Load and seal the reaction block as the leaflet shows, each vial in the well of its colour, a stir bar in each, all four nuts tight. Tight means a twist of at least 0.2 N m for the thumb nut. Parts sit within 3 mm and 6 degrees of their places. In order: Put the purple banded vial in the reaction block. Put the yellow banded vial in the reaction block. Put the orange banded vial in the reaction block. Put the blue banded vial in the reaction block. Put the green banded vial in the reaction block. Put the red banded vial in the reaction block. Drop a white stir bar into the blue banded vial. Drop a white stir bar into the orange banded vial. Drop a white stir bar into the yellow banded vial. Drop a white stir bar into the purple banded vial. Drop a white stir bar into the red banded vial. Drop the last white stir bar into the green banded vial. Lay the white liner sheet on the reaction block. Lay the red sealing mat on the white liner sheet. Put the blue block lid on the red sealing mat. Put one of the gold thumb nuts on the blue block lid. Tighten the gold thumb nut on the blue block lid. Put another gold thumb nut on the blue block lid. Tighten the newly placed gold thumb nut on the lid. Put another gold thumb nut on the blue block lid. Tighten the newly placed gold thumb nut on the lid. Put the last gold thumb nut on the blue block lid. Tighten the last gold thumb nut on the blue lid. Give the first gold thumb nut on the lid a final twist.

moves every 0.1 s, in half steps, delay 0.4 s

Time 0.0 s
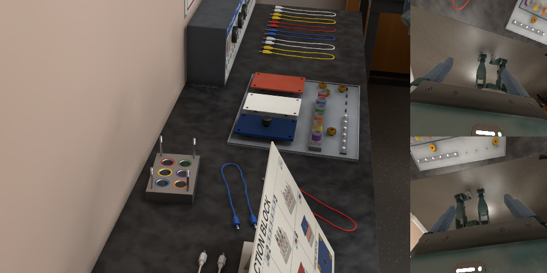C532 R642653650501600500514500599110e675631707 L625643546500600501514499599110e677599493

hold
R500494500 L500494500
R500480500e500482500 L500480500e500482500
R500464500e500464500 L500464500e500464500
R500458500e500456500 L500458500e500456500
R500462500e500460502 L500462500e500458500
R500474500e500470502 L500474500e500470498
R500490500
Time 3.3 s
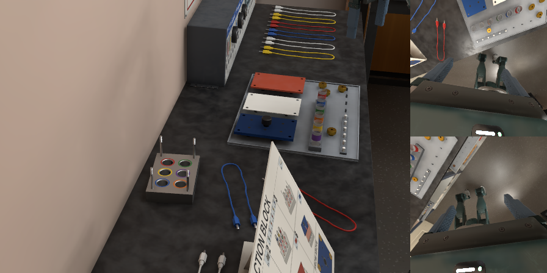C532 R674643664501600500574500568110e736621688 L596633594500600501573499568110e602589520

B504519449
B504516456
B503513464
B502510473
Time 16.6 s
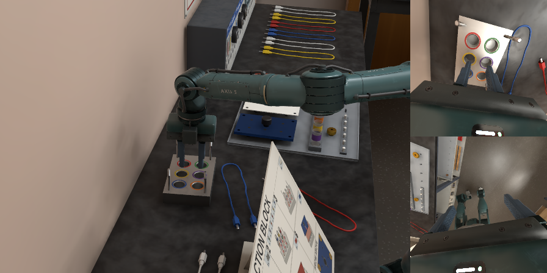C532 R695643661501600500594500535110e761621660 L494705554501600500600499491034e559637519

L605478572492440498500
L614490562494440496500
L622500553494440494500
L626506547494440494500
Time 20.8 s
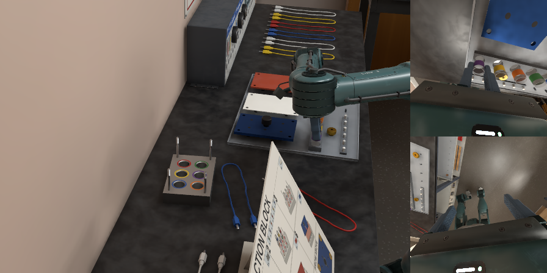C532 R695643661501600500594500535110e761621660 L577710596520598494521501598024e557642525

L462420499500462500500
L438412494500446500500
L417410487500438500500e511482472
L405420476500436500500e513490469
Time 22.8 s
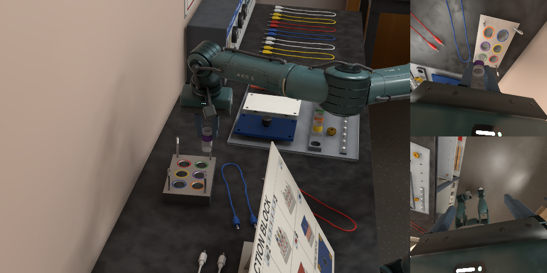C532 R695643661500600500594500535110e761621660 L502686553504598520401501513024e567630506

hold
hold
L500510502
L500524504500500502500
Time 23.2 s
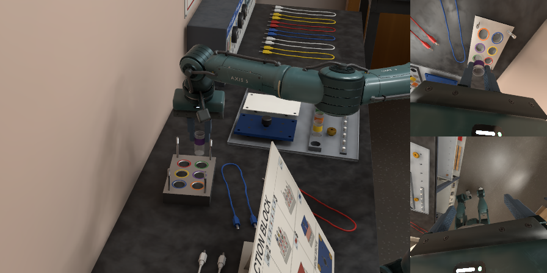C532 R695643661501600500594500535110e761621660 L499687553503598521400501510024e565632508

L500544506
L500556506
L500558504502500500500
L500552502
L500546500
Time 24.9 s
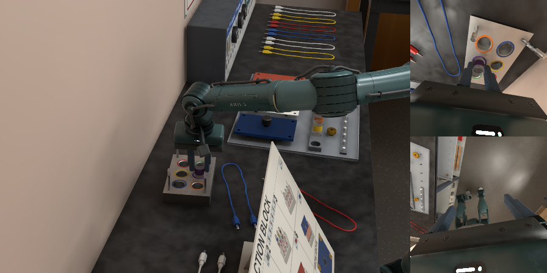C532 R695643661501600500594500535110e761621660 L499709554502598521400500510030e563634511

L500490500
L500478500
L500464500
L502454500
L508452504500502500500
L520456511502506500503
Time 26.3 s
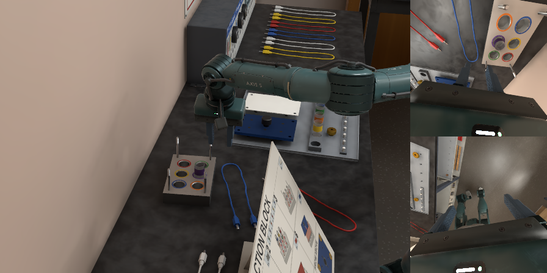C532 R695643661501600500594500535110e761621660 L514694562506597525403500523034e569628503

L605512578508526494500
L603508576508526496500
L601506574508524496500
L595504566506520494500
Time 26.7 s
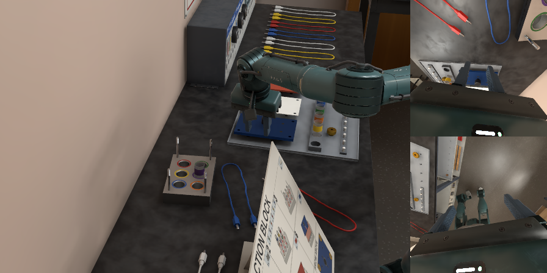C532 R695643661501600500594500535110e761621660 L538695577513595528410500543037e571628500

L580502555504516496500
L564502544504512496500
L543500530504508498500
L527500519502506498500
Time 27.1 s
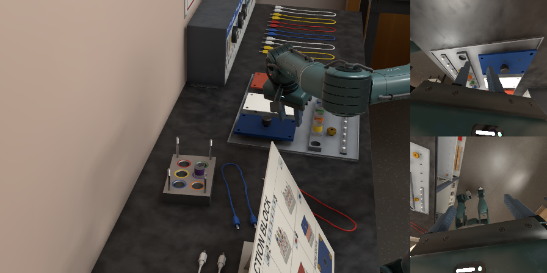C532 R695643661501600500594500535110e761621660 L560697594522593530420500560037e567630506

L512500508
hold
L500500500
hold
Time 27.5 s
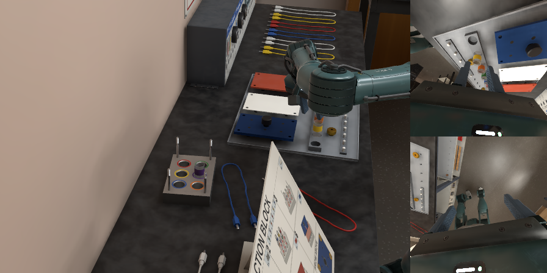C532 R695643661501600500594500535110e761621660 L574697604527592530426500567037e562634513

hold
L504506504
L508516510
L513528514
L515536515
L510538510
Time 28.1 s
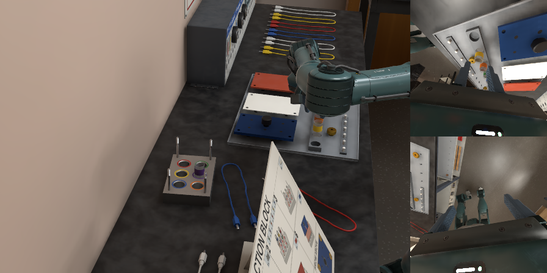C532 R695643661501600500594500535110e761621660 L576697605528591530427500568037e562635514

L504538504
L500532500
L500524500
L500514500
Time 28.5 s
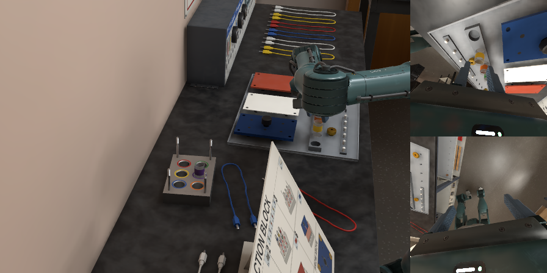C532 R695643661501600500594500535110e761621660 L578702607528591530427501568037e560637517

L500504500
hold
L500498500500500500482
hold
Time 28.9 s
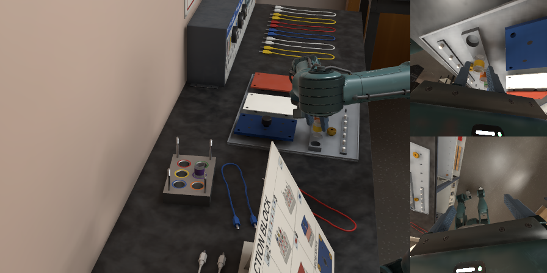C532 R695643661501600500594500535110e761621660 L579710608528591530427501568037e559638519

L500500500
hold
hold
hold
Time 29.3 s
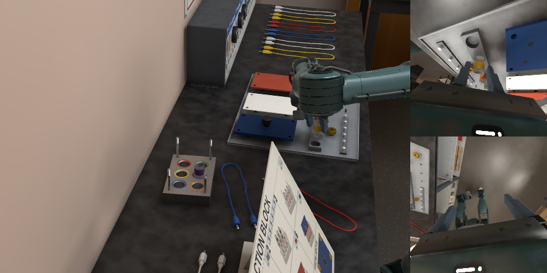C532 R695643661501600500594500535110e761621660 L579710608528591530427500568031e559638519

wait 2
L500490500
L500478500
L500460500
L498446498500498500500
L484436493500490500500e511490474
L465432483500482500500e517488467
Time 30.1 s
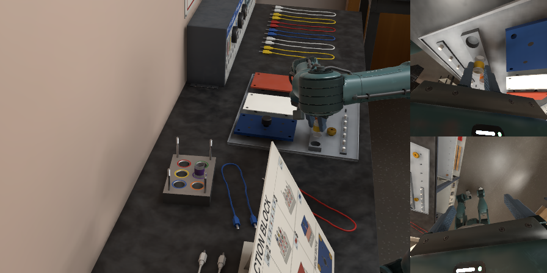C532 R695643661501600500594500535110e761621660 L579709608528591530427501568024e559638519

L441430468500476500500
L420432453500472500500
L410438443500470500500
L407446438500470500500
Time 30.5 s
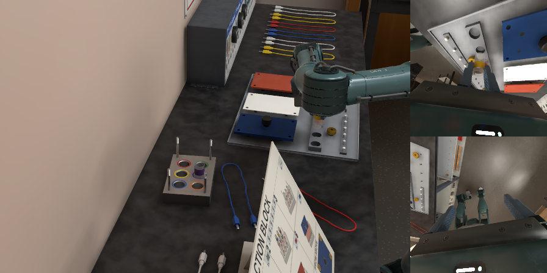C532 R695643661501600500594500535110e761621660 L577698607527591530425500566024e561636516

L405458432500472500500
L403472426500474500500e531492465
L401488424498476500500e523500473
L399502424498478502500
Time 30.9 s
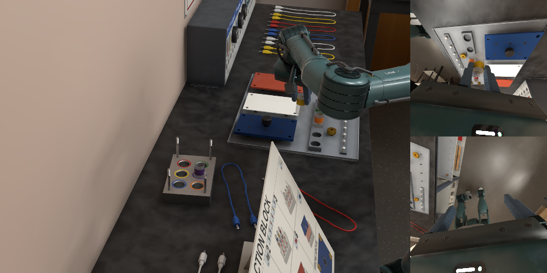C532 R695643661501600500594500535110e761621660 L562684598520591536413500549024e567631505

L395514426498478502500
L395522430500480500500
L392526438500484500500
L390528444498488502500
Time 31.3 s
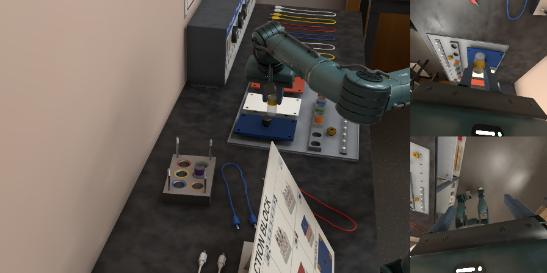C532 R695643661501600500594500535110e761621660 L541677582513591539405501531024e574629497

L390528450498490502500
L394524458498492502500
L407518468
L425514477498498502500
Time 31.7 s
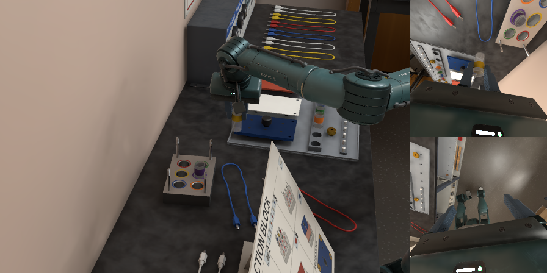C532 R695643661500600500594500535110e761621660 L518681567508591541401501517024e573630498

L449510486
L470506493
hold
L496502502500500500500
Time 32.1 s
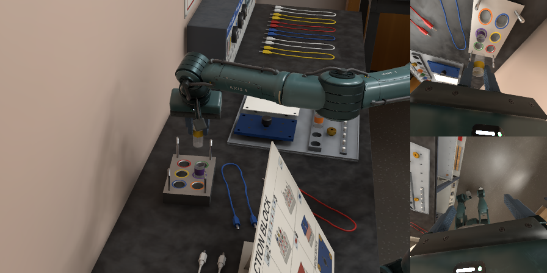C532 R695643661500600500594500535110e761621660 L496685557505591541401501511024e564634509

hold
hold
hold
L500510500
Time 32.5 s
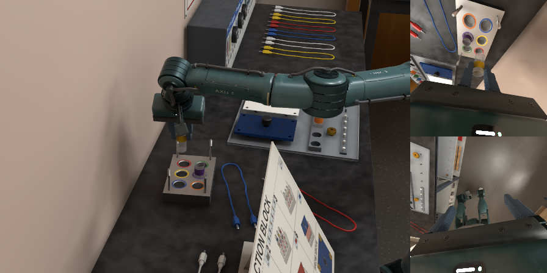C532 R695643661501600500594500535110e761621660 L488687555505591541401500511024e560638517

L500524500
L500544500
L498560498502500500500
L498562498
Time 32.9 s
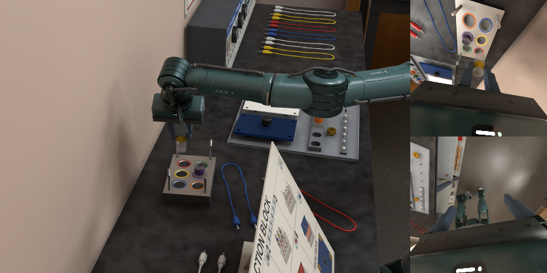C532 R695643661501600500594500535110e761621660 L488687555505591541401500511024e559638518

L500554498
L500546500
L500540500
L500532500
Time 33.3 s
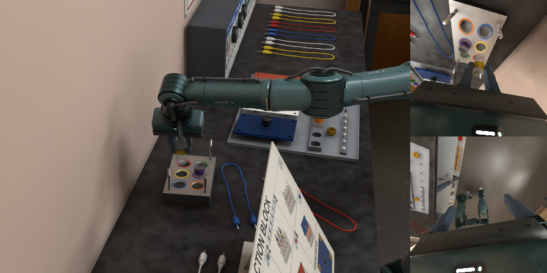C532 R695643661501600500594500535110e761621660 L488697555505591542401500511024e559639519

L500526500
L500514500
hold
hold
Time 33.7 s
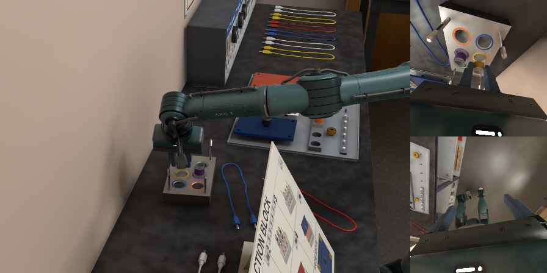C532 R695643661501600500594500535110e761621660 L488707555505591542401500511024e558641521

L500500500500500500515
L500500500500500500510
hold
hold
hold
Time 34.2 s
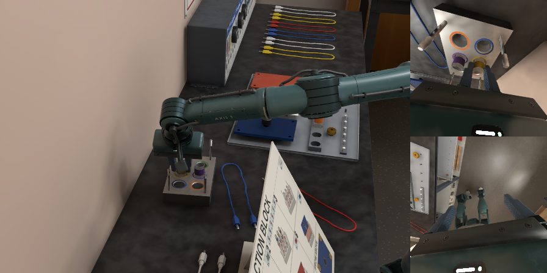C532 R695643661501600500594500535110e761621660 L488709555504591542401500511024e558641522

hold
L500488500
L500474500
L498460500
L500452500500500500503
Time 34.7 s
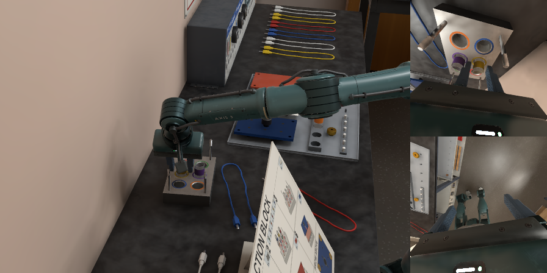C532 R695643661501600500594500535110e761621660 L488709555504591542401500511034e558641522

L508446508498504500500
L521446519498508500500
L544456544496514500500
L567468567494520500500e517486467
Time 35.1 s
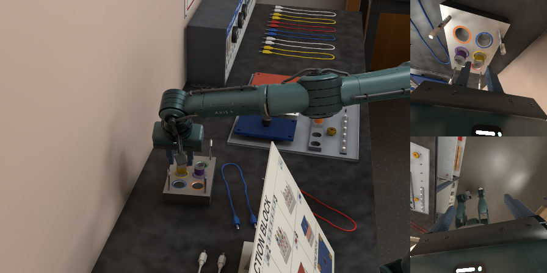C532 R695643661501600500594500535110e761621660 L488703555504591542401500511034e558640520

L585480583492522500500e515494471
L594488590494520500500
L600496592494520500500
L602500588494520502500
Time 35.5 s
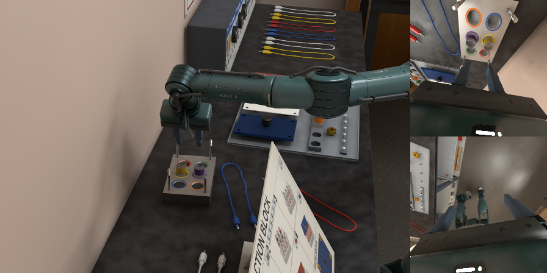C532 R695643661501600500594500535110e761621660 L495693562507592539402500518037e561637515

L606504588496518502500
L605506586496516500500
L609510578496518500500
L611512572496518500500
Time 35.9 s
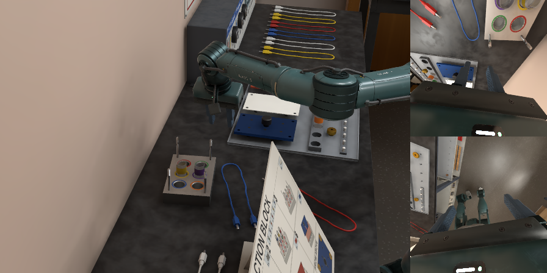C532 R695643661501600500594500535110e761621660 L515690580511594532406500533037e563635511

L617512564496518502500
L620514557494520502500
L618516553494520502500
L616516550494522502500
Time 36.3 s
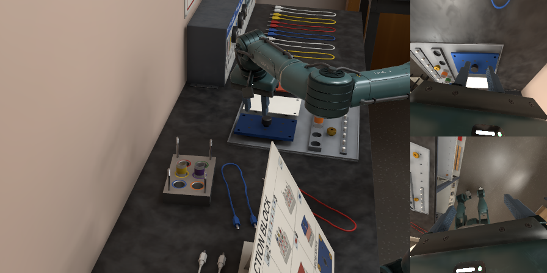C532 R695643661501600500594499535110e761621660 L538692598513595527411500545037e561636514

L598514542496520502500
L577510535496518502500
L551506524496512502500
L533504517498508502500
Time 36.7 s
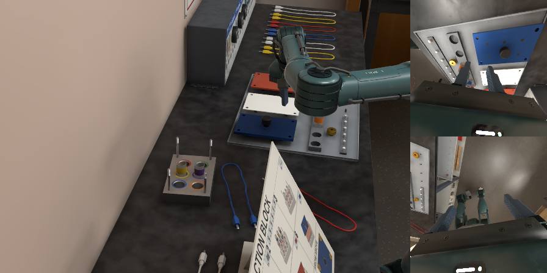C532 R695643661501600500594500535110e761621660 L564695611515597520418500558037e558640522

L514502507
hold
hold
hold
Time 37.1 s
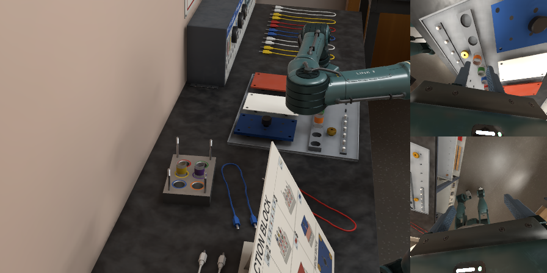C532 R695643661501600500594500535110e761621660 L579697617514598515426500567037e555645534

hold
L502508504
L506516506
L508528508
L506536506
L504540504
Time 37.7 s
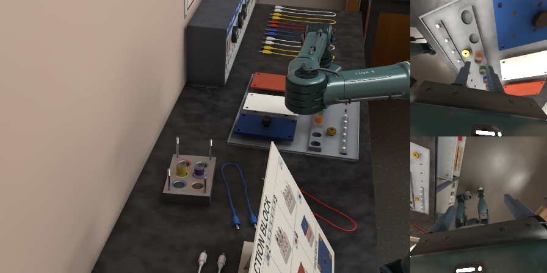C532 R695643661501600500594500535110e761621660 L580697618514598515426500567037e554646536

L502538502e500504506
L500530500e500500504
L500520500
hold
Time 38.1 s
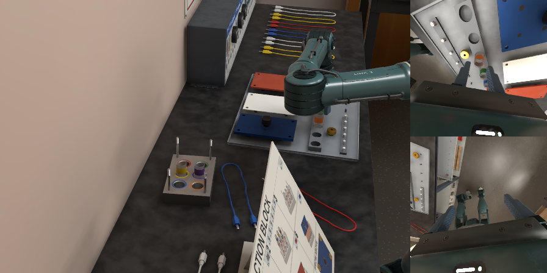C532 R695643661501600500594500535110e761621660 L581704619514598515426500567037e554648538

L500504500
hold
L500500500500500500482
hold
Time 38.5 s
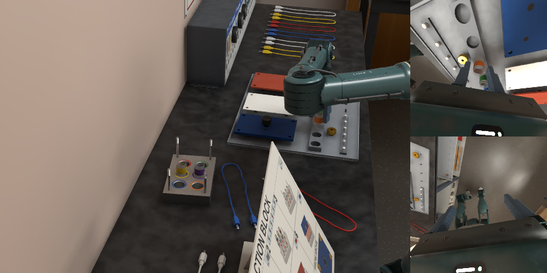C532 R695643661501600500594500535110e761621660 L582710619514598515426500567037e554649539

hold
hold
hold
hold
hold
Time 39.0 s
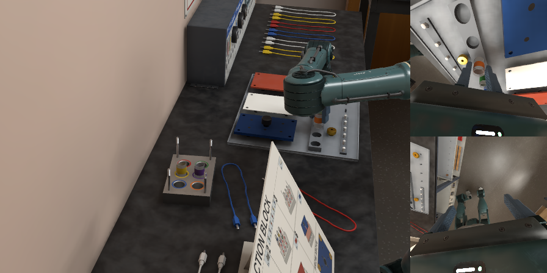C532 R695643661501600500594500535110e761621660 L582710619514598515426500567026e554649538

hold
L500488500
L500476500
L500458500
L496442498
L477436485500492500500
L455436470500480500500
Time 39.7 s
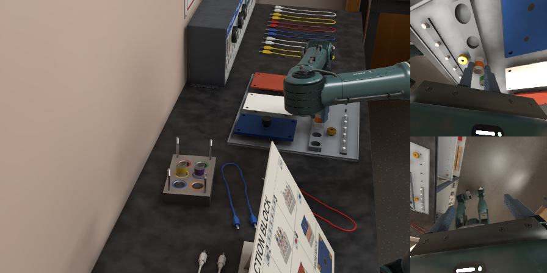C532 R695643661501600500594500535110e761621660 L582709619514598515426500567024e554649538

L430436451500472500500
L415436435500466500500
L411444425498464500500
L409452419498462500500
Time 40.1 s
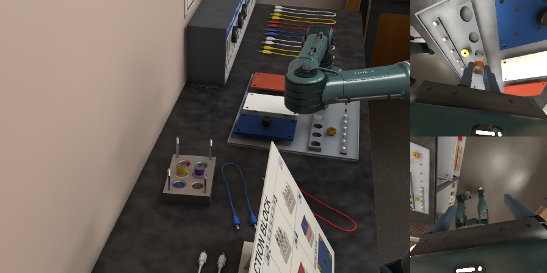C532 R695643661501600500594500535110e761621660 L580698618514598516425500566024e554646536

L408462411500462500500e539476422
L410474407500464500500e543482424
L412488403500464500500e543482434
L414498401498466500500e542480444
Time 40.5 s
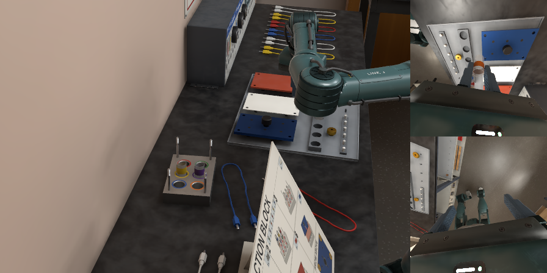C532 R695643661501600500594500535110e761621660 L563684605510598519411500546024e559638520

L412508401498468500500e536482457
L412516403498470500500e531492465
L410522405500472502500
L406524408500476502500
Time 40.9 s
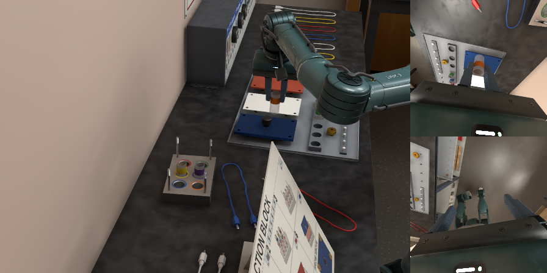C532 R695643661501600500594500535110e761621660 L543678585505598521402501520024e568633504

L407522414498480502500
L407520424498486502500
L418516439500492500500
L432512453500494500500
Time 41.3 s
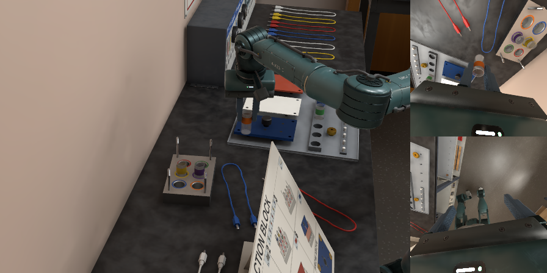C532 R695643661501600500594500535110e761621660 L524681564500598522400501497024e574631496

L453508470
L471504483
L488502494
hold
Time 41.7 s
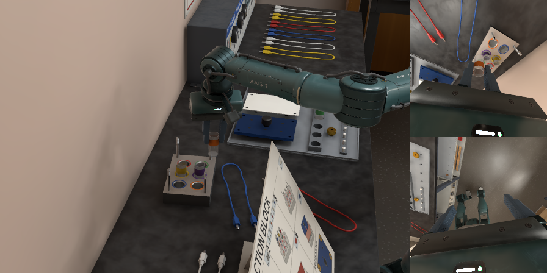C532 R695643661500600500594500535110e761621660 L505686547498598522401502485024e572632499

hold
hold
hold
L500510500
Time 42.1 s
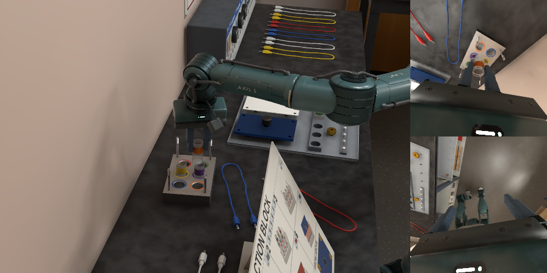C532 R695643661501600500594500535110e761621660 L498687542498598522401501484024e569633502

L500524500
L500544502
L500558502
L500560500
L500554500
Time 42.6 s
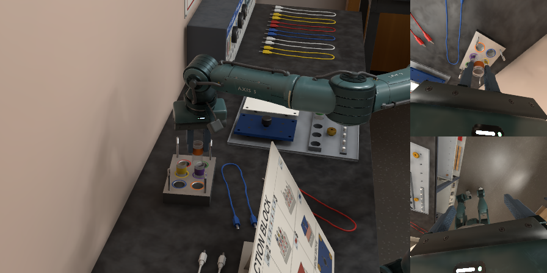C532 R695643661501600500594500535110e761621660 L498688542497598522401501484024e569633502

L500546500
L500540500
L500532498
L500524500
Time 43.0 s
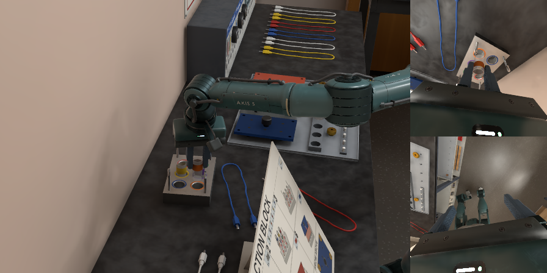C532 R695643661501600500594500535110e761621660 L498700543498598522401501484024e568634503

L500512500
L500504500
hold
hold
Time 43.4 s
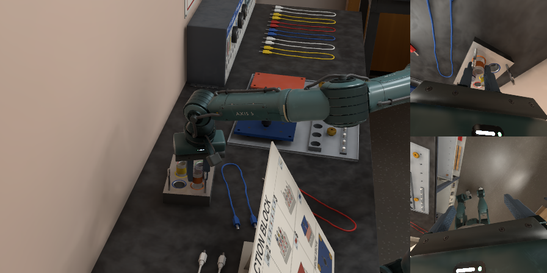C532 R695643661501600500594500535110e761621660 L498708543498598522401501484024e567635504

L500500500500500500515
L500500500500500500510
hold
hold
hold
